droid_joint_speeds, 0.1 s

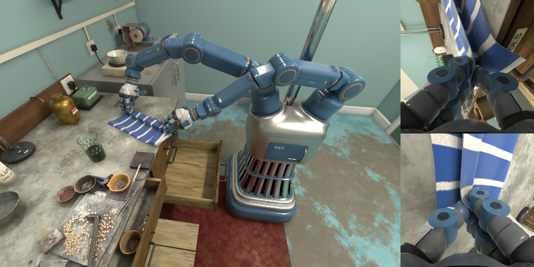R joints 81 43 -22 54 -125 -66 82, 126 -813 800, 55 -16 -82, 79 -24 57, 0, tips 0 -4 116, 17 9 120, -18 6 119. L joints -71 88 5 62 19 -21 -26, 229 -578 796, 32 -88 -35, -12 33 -94, 0, tips 0 12 116, 17 -2 117, -17 -2 117. Torso joints 15. Camera 831 -347 1342, -72 -10 -69, -14 99 1

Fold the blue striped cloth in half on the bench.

[0.00, 0.00, 0.00, 0.00, 0.00, 0.00, 0.00, 1.00, 0.000, 0.000, 0.000, 0.000, 0.000, 0.000, 0.000, 0.000, 0.000, 0.00, -0.02, 0.00, 0.04, 0.00, -0.02, 0.01, 1.00, 0.000, 0.000, 0.000, 0.000, 0.000, 0.000, 0.000, 0.000, 0.000, 0.000]
